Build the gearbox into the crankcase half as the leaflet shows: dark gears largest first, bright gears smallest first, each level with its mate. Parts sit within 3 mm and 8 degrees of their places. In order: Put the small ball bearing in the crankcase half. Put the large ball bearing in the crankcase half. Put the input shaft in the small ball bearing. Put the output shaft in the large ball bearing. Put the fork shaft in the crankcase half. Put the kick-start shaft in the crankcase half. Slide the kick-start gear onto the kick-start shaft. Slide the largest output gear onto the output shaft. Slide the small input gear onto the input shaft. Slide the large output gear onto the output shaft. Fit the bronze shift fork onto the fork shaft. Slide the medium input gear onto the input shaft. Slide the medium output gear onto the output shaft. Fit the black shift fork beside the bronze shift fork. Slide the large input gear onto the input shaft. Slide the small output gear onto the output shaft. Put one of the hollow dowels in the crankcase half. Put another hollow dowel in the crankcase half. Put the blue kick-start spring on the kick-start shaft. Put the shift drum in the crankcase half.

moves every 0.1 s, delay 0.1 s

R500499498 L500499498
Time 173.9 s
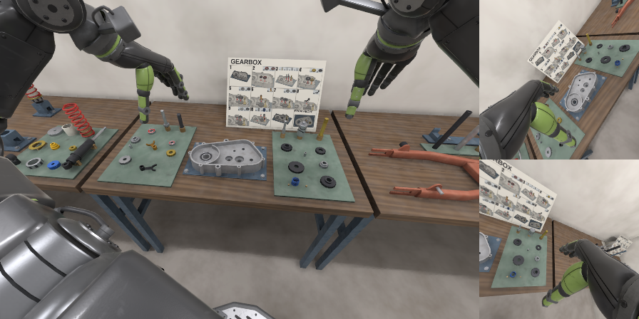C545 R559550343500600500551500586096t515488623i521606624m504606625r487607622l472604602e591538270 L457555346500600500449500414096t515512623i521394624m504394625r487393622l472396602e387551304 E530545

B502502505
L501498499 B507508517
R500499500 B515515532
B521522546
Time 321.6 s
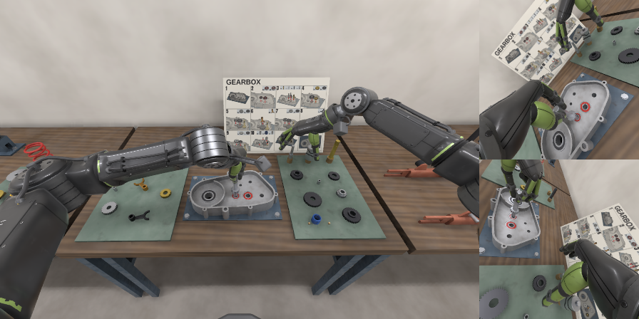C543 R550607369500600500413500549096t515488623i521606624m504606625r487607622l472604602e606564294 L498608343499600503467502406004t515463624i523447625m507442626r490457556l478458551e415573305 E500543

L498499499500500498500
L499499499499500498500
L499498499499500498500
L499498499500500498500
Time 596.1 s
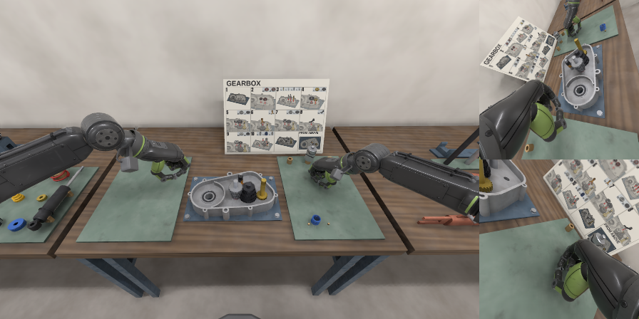C543 R570637363502600497449503586000t517535606i519555608m506543569r490540561l479539556e618569280 L452608344500600500419500441000t518465606i519444608m506456568r490459561l479459555e379564278 E500543

R500496499
R500493500m500501498l500500499
R500491499
R500491498
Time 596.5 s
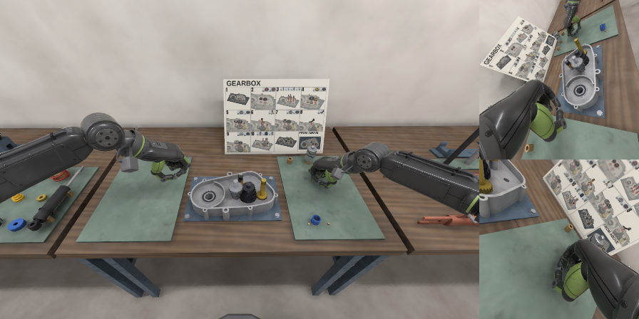C543 R570635363502600497449503586000t517535606i519555608m506544567r490541560l479540554e618569280 L452608344500600499419500441000t518465606i519444608m506456568r490459561l479459555e379564278 E500543

R501490499
R501489500t500504498i501496498r500501499
R500492500
hold
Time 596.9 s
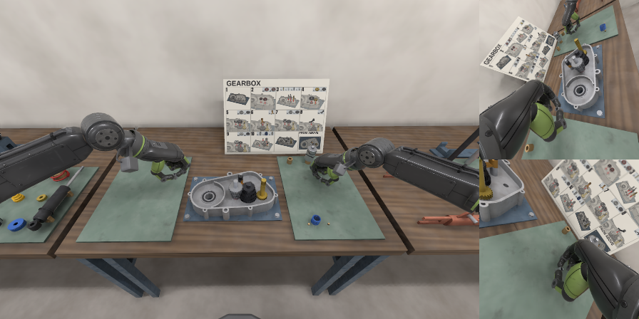C543 R570632363502600497449503586000t517535606i519555608m507544566r490542559l479540554e619568279 L452608344500600500419500441000t518465606i519444608m506456568r490459561l479459555e379564278 E500543

Rl500501499
R500499499t500502499i500497499
Rm500500501r500500501l500500501
hold
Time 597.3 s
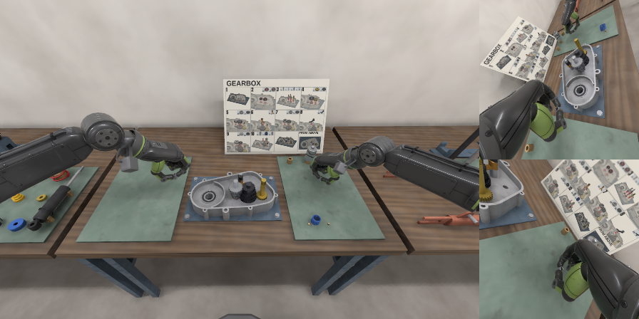C543 R570631363502600497449503586000t517535606i519555608m507544566r490542558l478541553e619567279 L452608344500600500419500441000t518465606i519444608m506456568r490459561l479459555e379564278 E500543

Rm500500502r500499501
hold
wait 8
Ri501497498
hold
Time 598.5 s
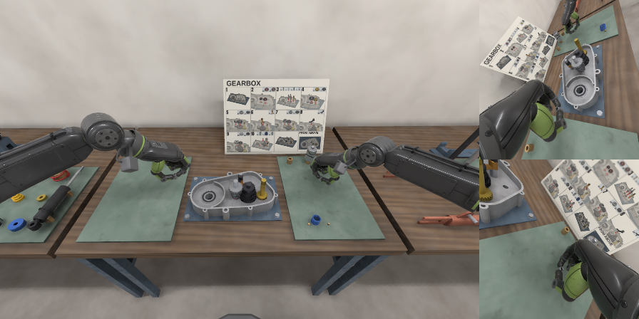C543 R570631363502600497449503586000t517535606i519555608m507544568r490541560l478541554e619567279 L452608344500600500419500441000t518465606i519444608m506456568r490459561l479459555e379564278 E500543

hold
Rt501503499
Rm500500499
hold
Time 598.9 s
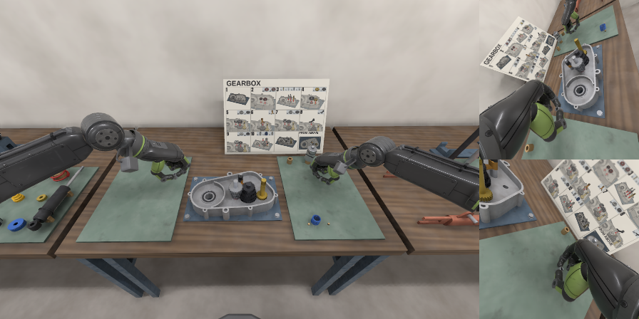C543 R570631363502600497449503586000t517535606i519555608m507544568r490541560l478541554e619567279 L452608344500600500419500441000t518465606i519444608m506456568r490459561l479459555e379564278 E500543

Ri500496498
Rl501500499
Rr499501499
Rm500500499
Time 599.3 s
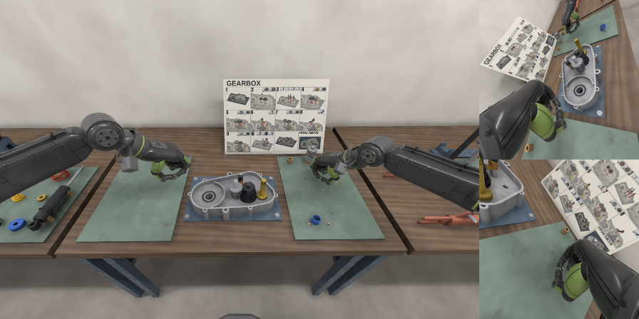C543 R570631363502600497449503586000t517535606i519555608m507544567r490541560l478541554e619567279 L452608344500600500419500441000t518465606i519444608m506456568r490459561l479459555e379564278 E500543

hold
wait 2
R496491499500497500500
R493482499500495500500
R488475499500493500500
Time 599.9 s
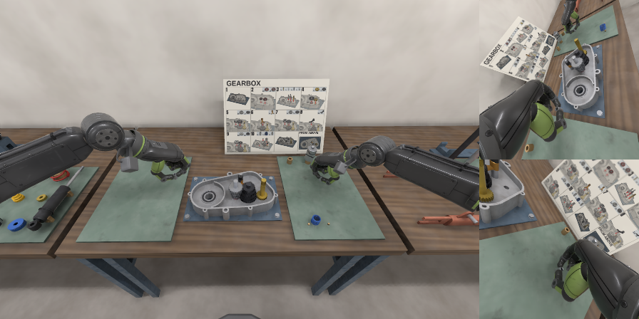C543 R569630363502600497447504585000t517535606i519555608m507544566r490542559l479541553e619567279 L452608344500600499419500441000t518465606i519444608m506456568r490459561l479459555e379564278 E500543

R484471499500491499500
R479472501500490500500
R474478501500489500500
R469484501500487500500
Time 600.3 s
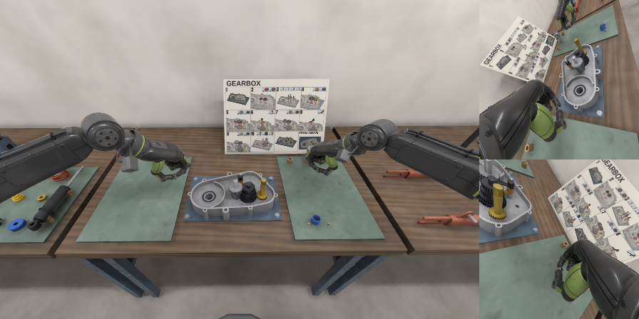C543 R563619363502600497437503578000t517535606i519555608m507544566r490542559l479541553e617564282 L452608344500600500419500441000t518465606i519444608m506456568r490459561l479459555e379564278 E500543

R466489501500486500500e484496520
R465492502500486500500
R465493502500487500500
R464493501500487500500
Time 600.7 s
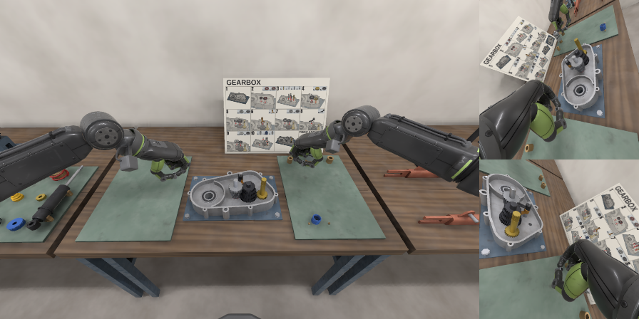C543 R548613364503600498423504563000t517535606i519555608m507544566r490542559l479541553e611562290 L452607344500600499419500441000t518465606i519444608m506456568r490459561l479459555e379564278 E500543

R464494500500487500500
R463494501500486501500
R463494502500486501500
R463494502500487500500e471497519
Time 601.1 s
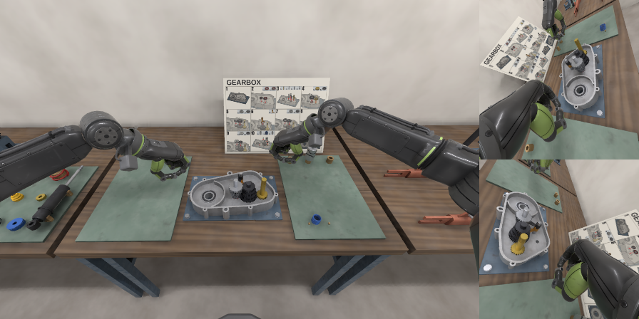C543 R532610365503600498411504546000t517535606i519555608m507544566r490542559l479541553e601563299 L452607344500600500419500441000t518465606i519444608m506456568r490459561l479459555e379564278 E500543

R463494502500487500500 Lt499498499
R463495502501487500500
R464499502500488500500
R465501501500490500500r500500499
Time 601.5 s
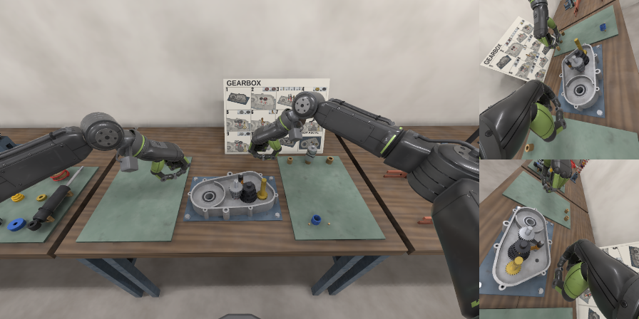C543 R516609366504600499404504527000t517535606i519555608m507544566r490542559l479541553e587563306 L452607344500600500419500441000t517465606i519444608m506456568r490459561l479459555e379564278 E500543

R465504500500492500500t500504499m500500499
R465507500501493500500l500501499
R467511500501493501500e467504507
R473516499500494501500 Le500502501
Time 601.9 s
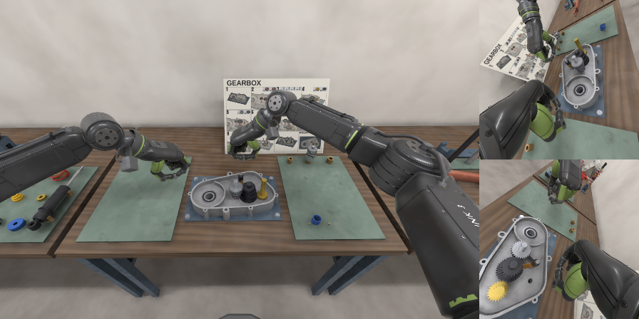C543 R500611367504600499401504513000t517535606i519555608m507544565r490542558l479541553e573565311 L452607344500600499419500441000t517465606i519444608m506456568r490459561l479459555e379564278 E500543

R480519499500497500500e477509503
R489521498
R496516498
R500517497501499500500
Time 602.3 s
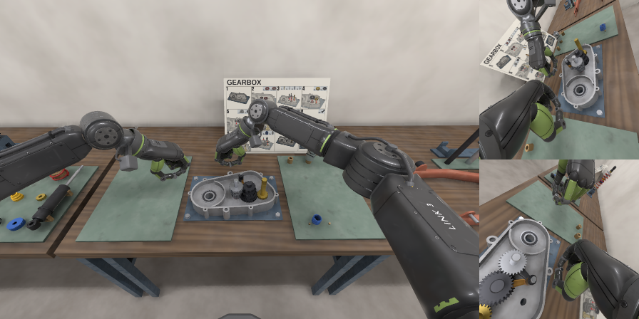C543 R490618367504600499400504508000t517535606i519555608m507544565r490542558l478542552e563567312 L452606344500600500419500441000t517465606i519444608m506456568r490459561l479459555e379563278 E500543

R501509498
R501504498
hold
hold
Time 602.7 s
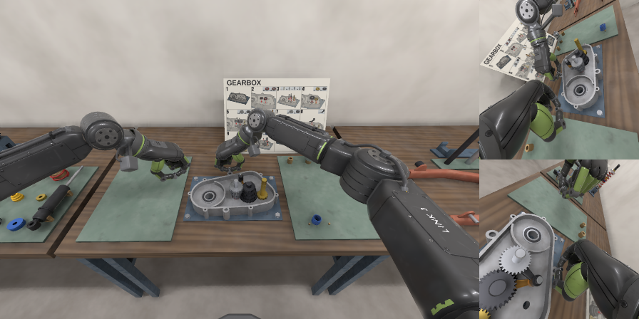C543 R490624366504600500400504507000t517535606i519555608m507544565r490542558l478542552e563571312 L452607344500600499419500441000t517465606i519444608m506456568r490459561l479459555e379564278 E500543

hold
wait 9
R502500499502500503500
R502500499504500506500
R501500498506500507500 Lt501498499
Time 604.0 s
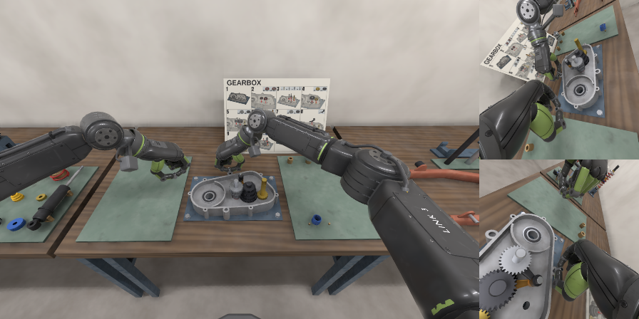C543 R490625366502600501400502507000t517535606i519555608m507544565r490542558l478542552e564571312 L452607344500600500419500441000t517465606i519444608m506456568r490459561l479459555e379564278 E500543

R501501498506500506500
hold
R500500499
R500500499500500501500
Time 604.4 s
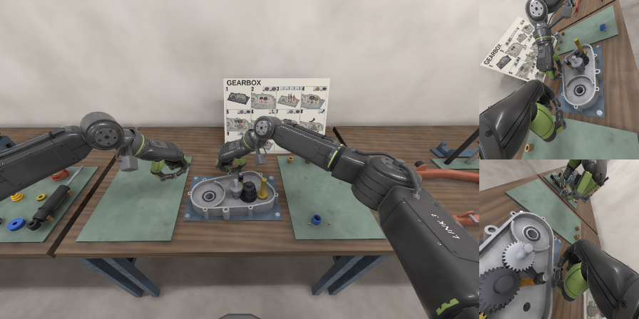C543 R490625366495600508400494507000t517535606i519555608m507544565r490542558l478542552e569574310 L452607344500600500419500441000t517465606i519444608m506456568r490459561l479459555e379564278 E500543

hold
hold
hold
hold
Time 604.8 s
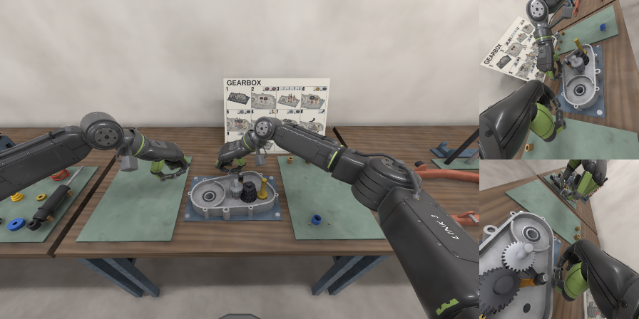C543 R490625366494599508400493507000t517535606i519555608m507544565r490542558l478542552e570575310 L452607344500600499419500441000t517465606i519444608m506456568r490459561l479459555e379564278 E500543

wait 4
R500499498
R500500498
hold
R500501499
R500501499
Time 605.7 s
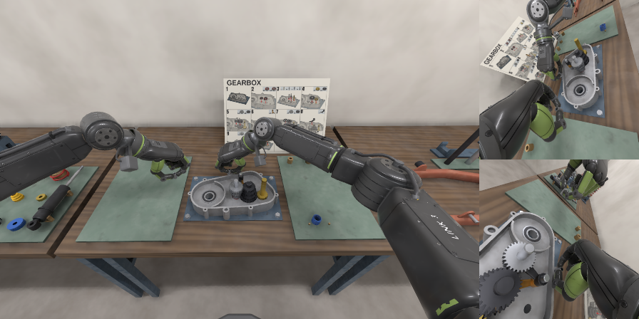C543 R490626366494599508400493507000t517535606i519555608m507544565r490542558l478542552e570575310 L452607344500600500419500441000t517465606i519444608m506456568r490459561l479459555e379564278 E500543

R501501499
R501501499
Rt501502499i501497498
R500500499m500500501r500500501l500499501
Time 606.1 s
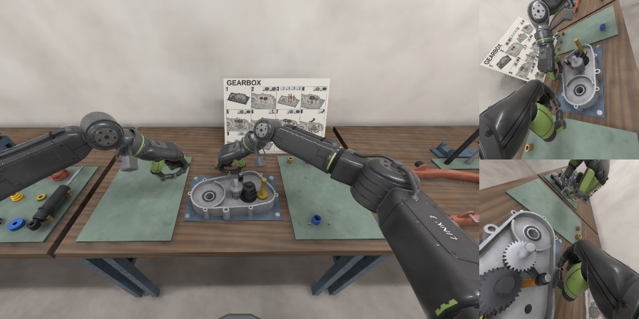C543 R489627366494599508400493507000t517535606i519555608m507544565r490542558l478542552e569575310 L452607344500600500419500441000t517465606i519444608m506456568r490459561l479459555e379564278 E500543

Rt500502499m500500502l500499502
Rr500500502
Rm500500502
hold
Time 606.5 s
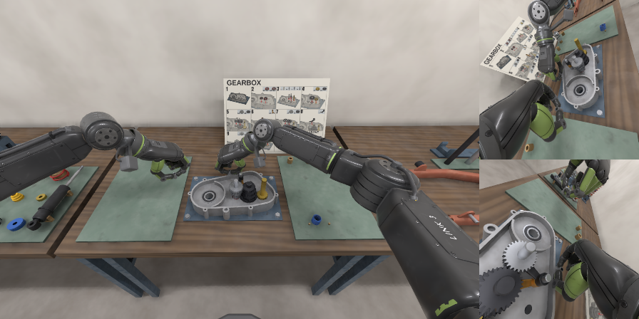C543 R489627366494599508400493507000t517535606i519555608m507544567r490542560l478541554e569576310 L452607344500600499419500441000t517465606i519444608m506456568r490459561l479459555e379564278 E500543

hold
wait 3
R501500499
R501502499
hold
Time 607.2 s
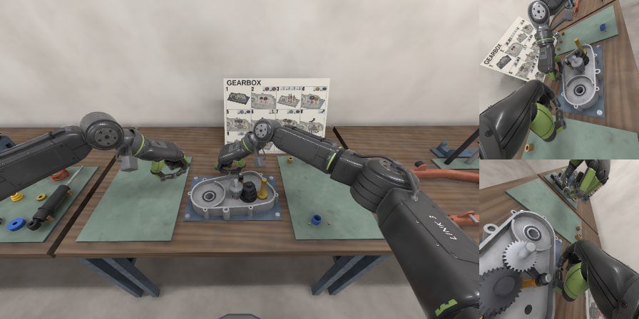C543 R489627366494599508400493507000t517535606i519555608m507544568r490542560l478541554e569576310 L452607344500600500419500441000t517465606i519444608m506456568r490459561l479459555e379564278 E500543

hold
hold
Rt500501500i500499500
Rt500500501i500499500
Rt500498500i500502500
